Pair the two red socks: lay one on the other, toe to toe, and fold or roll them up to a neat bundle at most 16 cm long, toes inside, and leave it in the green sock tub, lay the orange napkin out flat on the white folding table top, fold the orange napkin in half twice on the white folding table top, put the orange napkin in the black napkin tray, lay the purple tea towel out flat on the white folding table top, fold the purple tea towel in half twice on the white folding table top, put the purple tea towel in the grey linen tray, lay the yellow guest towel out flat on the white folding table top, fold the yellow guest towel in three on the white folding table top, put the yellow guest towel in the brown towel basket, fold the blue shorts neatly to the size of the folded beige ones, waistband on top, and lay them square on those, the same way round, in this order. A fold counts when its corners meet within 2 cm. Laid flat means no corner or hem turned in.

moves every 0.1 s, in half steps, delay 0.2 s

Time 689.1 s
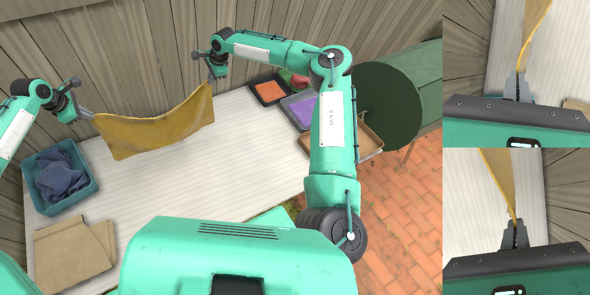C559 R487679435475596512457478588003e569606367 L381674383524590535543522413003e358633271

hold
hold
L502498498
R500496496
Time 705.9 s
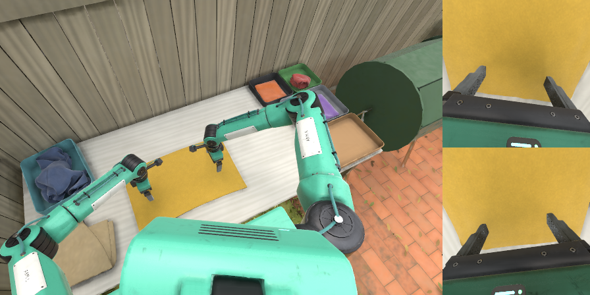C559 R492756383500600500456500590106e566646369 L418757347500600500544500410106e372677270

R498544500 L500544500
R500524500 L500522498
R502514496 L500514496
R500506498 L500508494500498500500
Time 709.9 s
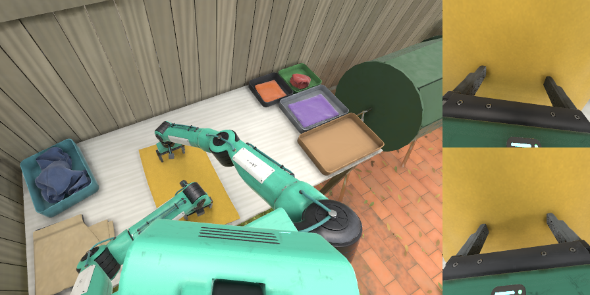C559 R439770397500600500411500455106e505670348 L475770325500600500589500546106e406710263

R512450488500504500500 L496454494500504500500
R516448484500504500500 L494452494500504500500
R514454484498504500500 L494452496500504500500
R510470490 L496470498
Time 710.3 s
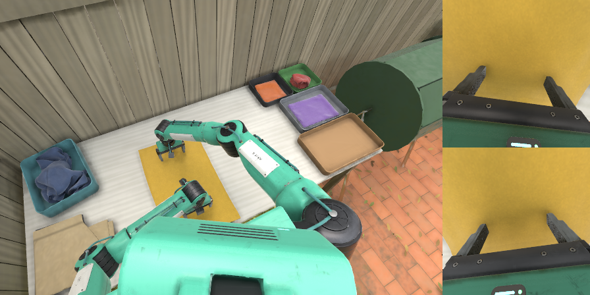C559 R440764396500600501410500456106e512664355 L475764324500600500590500545106e404709264

hold
hold
hold
hold
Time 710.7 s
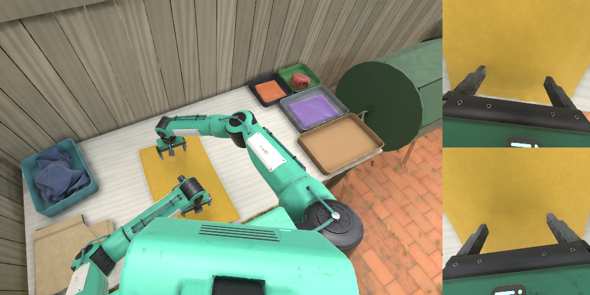C559 R442758394500600500410500457106e518659359 L474757324500600500590500543106e403707265

hold
R502498494 L502498498
R502496494
L502498498
hold
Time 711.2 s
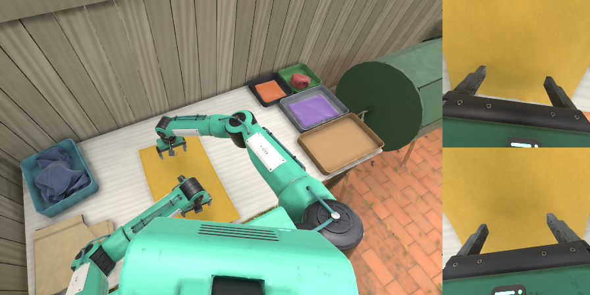C559 R442758393500600500410500457106e518659359 L474757324500600500590500543106e403707265

hold
hold
R525496477506512504497e536480519 L494496484506512506497
R547492453510524510494e573462538 L489494470512524514494e474486499
R561486443510528514500 L485492462516528516500
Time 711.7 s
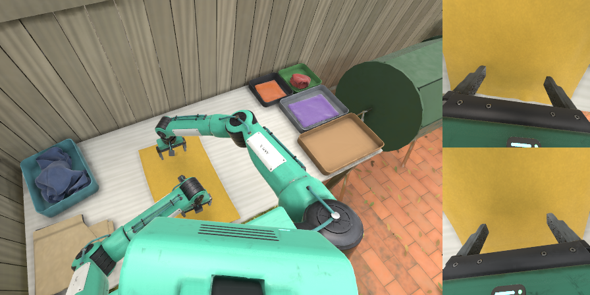C559 R442758393500600500410500457106e518659359 L474757324500600500590500543106e403707265

R557486445508528514496 L487492462514528516497
R555488449508528512500 L485492464514528516500
R555490449510528512497 L485492464514528516496
R557488449510528512500 L487494464514528516500
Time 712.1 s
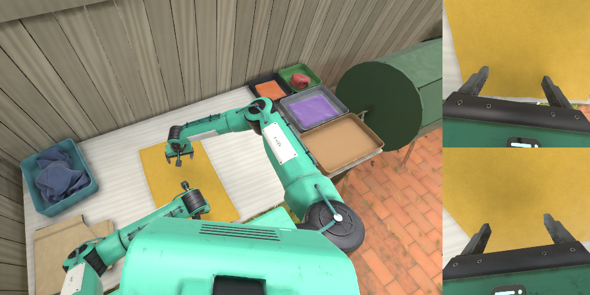C559 R453756383492599508403494475096e535651367 L472756317490599511596507526097e397705264

R557488449508528512497e560488507 L489492464516528516497
R559488447508528512500 L487492464516528516500
R559490445510528512496 L487492462514528516497
R559490443510528512500 L487492464514526516500e480482502
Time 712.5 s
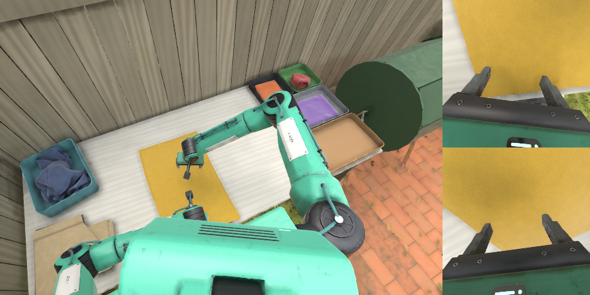C559 R465753373485597517401486495090e549647369 L469755310482595524598517506090e392703262

R561490445510528514497 L487492464514526516497
R561490447508528514500 L489490466514528516500
R559490449508528512497 L489490466514528518496
R557486449510528512500 L487490466516528518500
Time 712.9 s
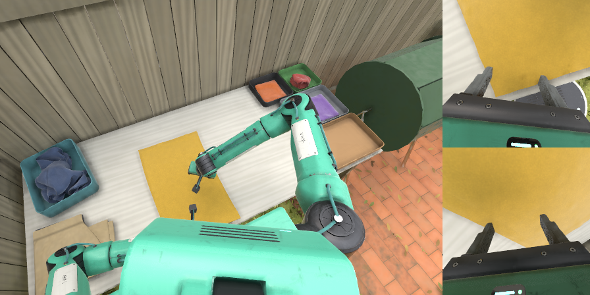C559 R478751362480594528404476514083e564650368 L466753302477589539595529489084e388700262

R557488449510528514500 L487492466516528516500
R549500449510522518500 L491500470512522518500e496490510
R543510449512518522496 L493506474510518522496
R539514451511516524500e545546469 L495510476507516524500
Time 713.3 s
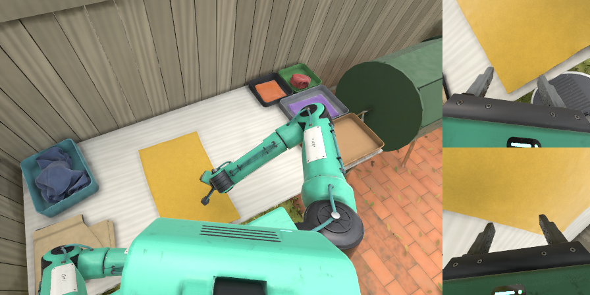C559 R490749351477590538412465531080e577657364 L463751295476581553586543473080e384697262

R537512449511514524500 L495510474507516524500
R537512445511514524500 L493512474507516524500e512516494
R539512447511516526496 L493510476508514522496e509524476
R539512449511516526500 L493510474510514522500e507524470
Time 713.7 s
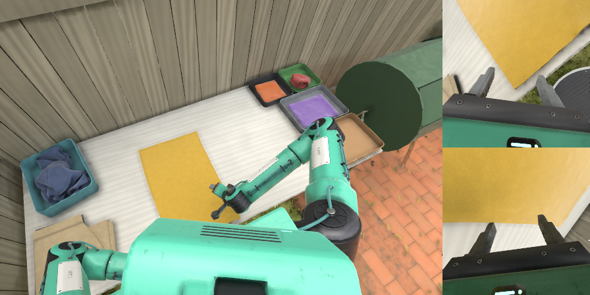C559 R499751341468582548424448538076e588667357 L462753290470573562574558466076e387698265

R541512449511514526500 L495510472509516524500e507524468
R539512449511514526500 L495508474507516524500e507522468
R539512449511516524496 L495508476507516524496e503520468
R539510449511516524500 L495508474509516524500e503520466
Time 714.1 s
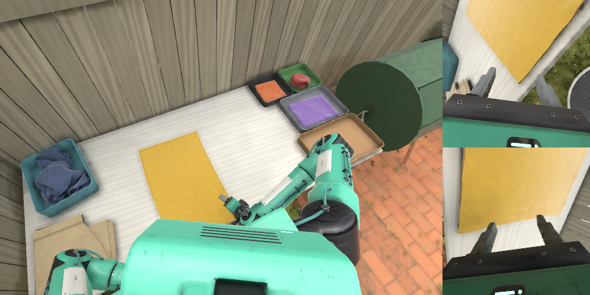C559 R507754330459570558440431541072e597677348 L460755285466563570558572463072e389703259

R539508451511514526500 L493508474510516522500e501518466
R541510449511514526500 L493508474508516522500e499516466
R541512445511516524496e529544437 L495508474507516524496e501516466
R541512443511516524500 L497510474509516524500e501514464
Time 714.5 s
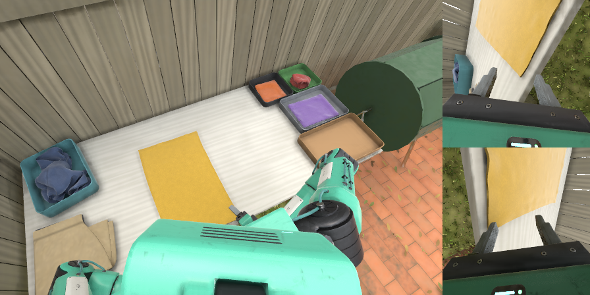C559 R516757319454557569459418541068e602686338 L459757280465553577540583461068e390707252

R539516449511514524500e519540436 L497514474510514522500e501516460
R519534472514508518500e501540452 L498534486514508516500e507522450
R504554494518504512500e481542466 L498554500518504512500e517528440
R496562504520500510500e467540475 L498564504518500510500e523530434
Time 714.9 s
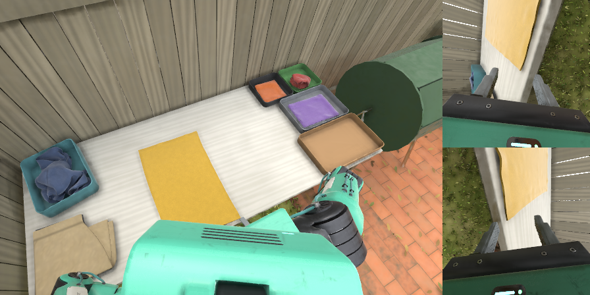C559 R525759308453542578479409537064e607695326 L458760275466542584521591463064e390710244

R496560508518500508503e466538479 L496560506518500508503e525528439
R492538518510500504500 L490540520e511514454
R485516530504500502495 L481516536504500502495e491500472
R483504538500500500500 L477504544500500500500e484494482
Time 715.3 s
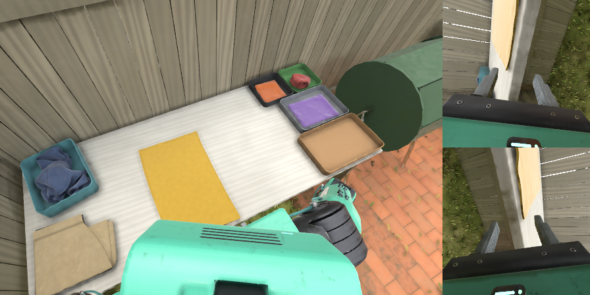C559 R525772308451527583488404525067e601703319 L458772276464527589512596476067e395717231

R481502538 L477504542
R481502540 L475504545
R479506542 L475504549
R485510530 L481508536
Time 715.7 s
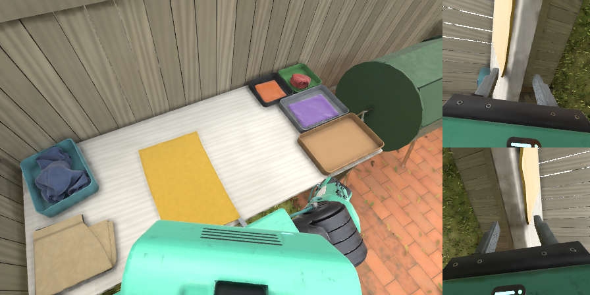C559 R522774316451526583489403523062e599703322 L453775284463526589511597477062e393716227

R492514512 L490512516
R498512500 L498512502
R500510496 L500510498
R500506494 L502506496
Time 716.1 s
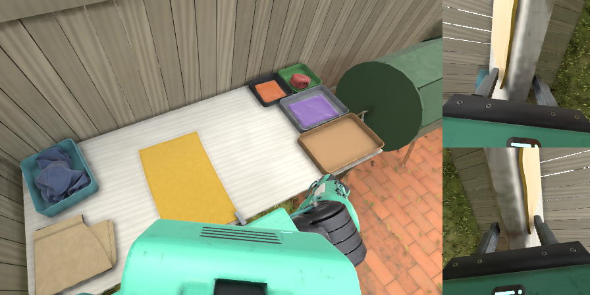C559 R518777322451526583489403523062e598703323 L449777292463526589511597477062e391715230

R502504492 L502506492
R506504484 L506504482
R510504478e498504496 L511504472
R513504474 L515504466
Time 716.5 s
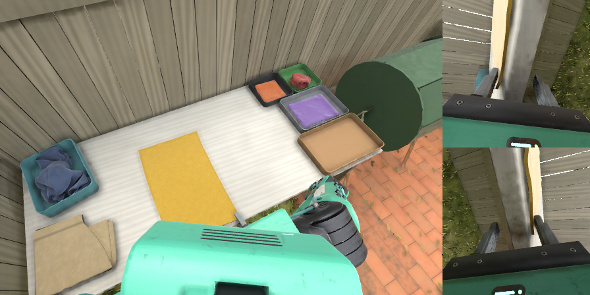C559 R518778322451525584489403523064e597704323 L450778292463525590511597478064e392715229

R515504474 L515504466e506506492
R515504472 L515504466e506506494
R515502472 L515504468e506506488
R515502474 L515504466e509508470
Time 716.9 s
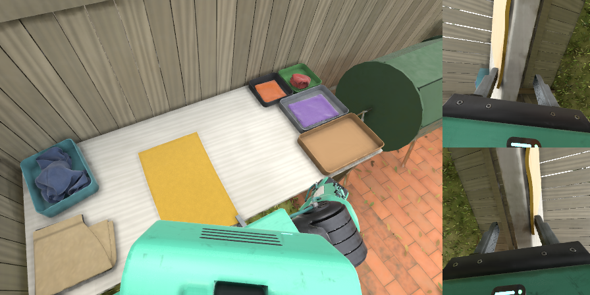C559 R520778318451525584490403522064e597704321 L452778287463525590511597478064e393717227

R515504474 L513504468e509508460
L509506476e505504470
hold
R502504496
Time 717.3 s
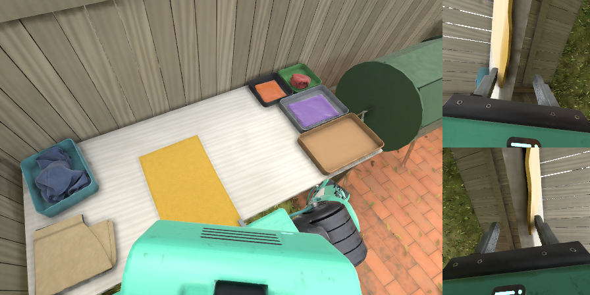C559 R522778313451525584489403522064e598705319 L455778281463525590511597478064e395718222

hold
R502500496498500498490 L500502496498500500490
R502490498504500502500 L502490496504500502500e500502490
R500478500512500504475 L502482494510502506480e502504482
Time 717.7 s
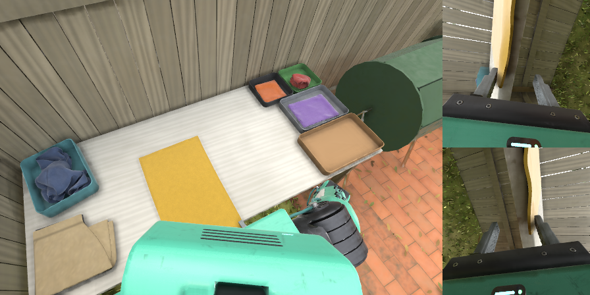C559 R523778313451525584490403522064e598705319 L455778280463524590511597478064e396718221

R502474498518500506500e506504486 L504472494516502508500e509504474
R504476494516500508484e515506474 L506476490516500508484e513506470
R504474494512500506500e514502482 L504474492512500506500e506502480
R502476494508500504490 L502478494508500504490
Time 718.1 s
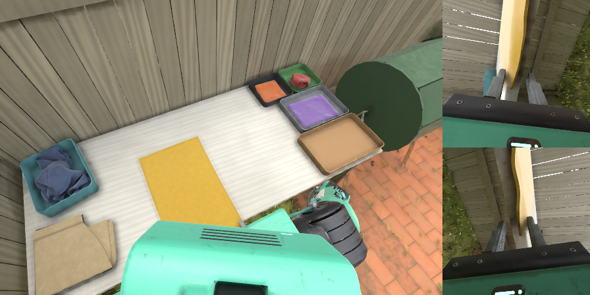C559 R523774313451516585493401514038e599706318 L455774280463516592507599486038e396719218

R500484496 L498486498
R498492498502500500494 L500494498502500500494
R500498498 L500498496500500500500
R500502498500500500495 L500502496500500500495
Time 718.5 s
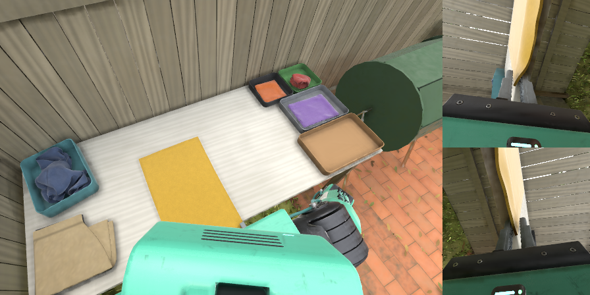C559 R523770312450509586496400508014e601706316 L456770279462509592504600492014e397719215

hold
R500502496 L500504498
hold
L500500498
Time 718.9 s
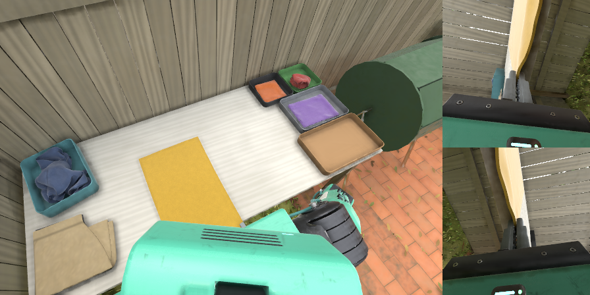C559 R523770312450509586496400508003e601706316 L456770279462509592504600492003e397719215

L500498498
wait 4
R500498500
hold
R500500500
hold
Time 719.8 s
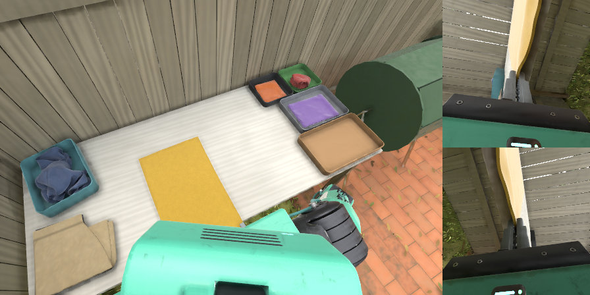C559 R523770312450509586496400508003e601706315 L456770279462509592504600492003e397719215

hold
hold
R498488502492500496500 L498488504492500496500
R496476506482500492500 L496476510482500492500
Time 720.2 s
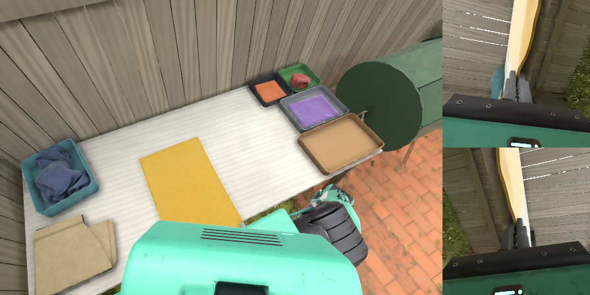C559 R523770312450509586496400508003e601706315 L456770279462509592504600492003e397719215

R494470512478500490500 L494470514478500490500
R494470514480500490500 L494470514480500490500
R492470516480500490500 L494470514480500490500
R492470514478500490500 L492470514478500490500
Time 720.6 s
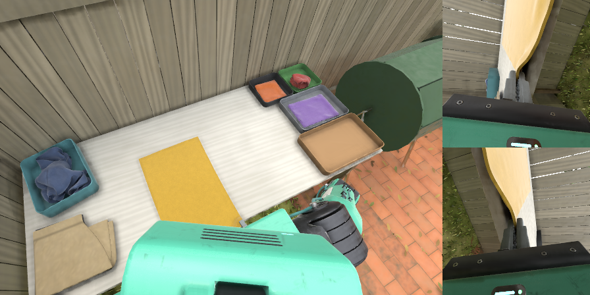C559 R522766314451522584490403520003e604702319 L455765281463522590510597480003e393717215

R490466520474500487500e519458534 L488468520474500487500e466478511
R489462524470500485500e519452538 L485464524470500485500e462474517
R487462526470500485500e519450536 L485460526470500485500
R487462524468500485500e517450532 L485460524468500485500
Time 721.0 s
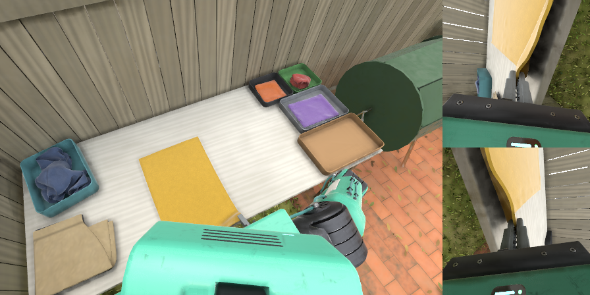C559 R520759319454541579482409537003e609694325 L453759285466541585518591463003e386713215

R486464522470500485500e511454532 L487464524470500485500
R485468524470498485500 L487468524472500485500
R485470526472500485500 L487472524472500485500
R485468524472500487500 L487472526472500485500
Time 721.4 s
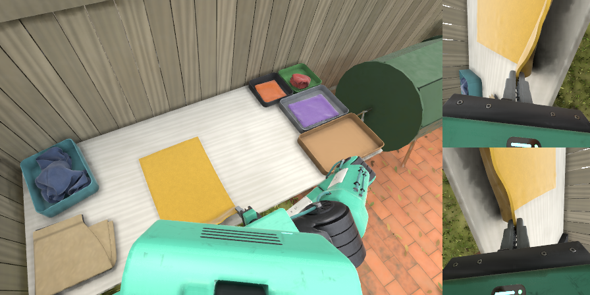C559 R517751324460562567473422556003e612683332 L450751291472562573527578444003e379708219

R488468522472500487500 L489470524472500485500
R490470522472500485500 L488470522472500485500
R487476524470500485500 L485472526470500485500
R485482528470500485500 L483478528470500487500
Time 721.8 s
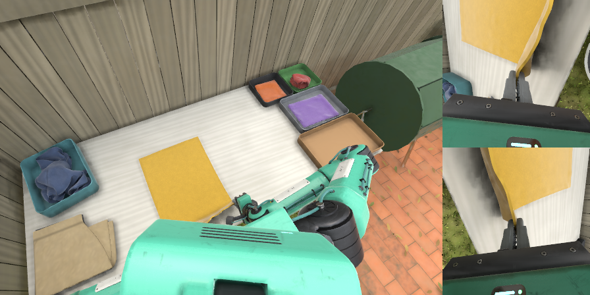C559 R514745330467578552465438571003e613675338 L447745297479578558535562430003e375704225

R485482530470500485500 L485480530470500485500
R485480528470500485500e477460538 L487480530470500485500
R485480526470500485500 L487478528470500485500
R485480528470500483500 L485478528470500485500
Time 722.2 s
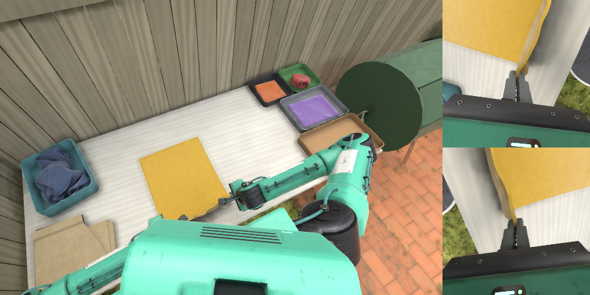C559 R512741336476591534460459582003e610667345 L444740303488591540540541418003e372699232

R485484530470500485500 L481486530470500485500
R481490534470500485500 L481492532470500485500
R481494534470500485500 L483494534472500485500
R479492536472500485500 L483494538472500485500
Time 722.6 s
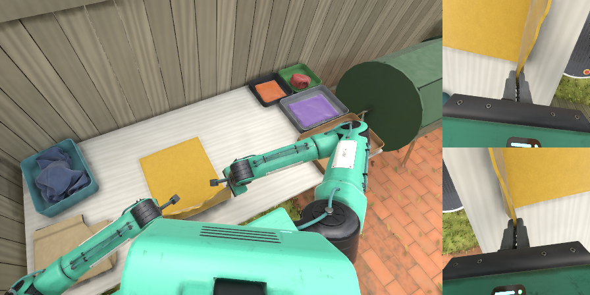C559 R508737343486598514456482588003e605660351 L441737310498598519543518412003e370695241

R481492536472500485500 L481494536472500487500
R481494538472500485500 L481494536472498487500
R479504544472502485500 L477504544472498485500
R475514547470502485500 L473516549472500485500
